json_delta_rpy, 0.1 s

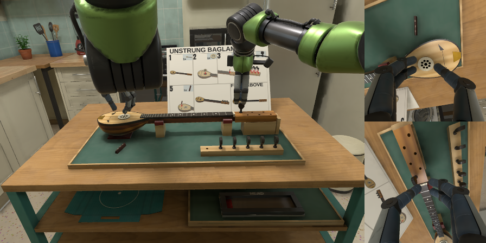R 602 17 1025, -1 0 -100, -98 19 1, 14, tips 0 -16 146, 12 15 146, -12 16 147. L 598 411 1005, 0 0 -100, 35 94 0, 34, tips 0 26 145, 12 -25 146, -12 -25 147. Base. Camera -102 162 1289, 90 6 -44, 4 -100 -5

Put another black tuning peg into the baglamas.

{"right": {"position": {"x": -5.2, "y": 2.6, "z": 0.4}, "rotation": {"roll": -0.1, "pitch": 0.5, "yaw": -2.7}, "grip": 0.12}}
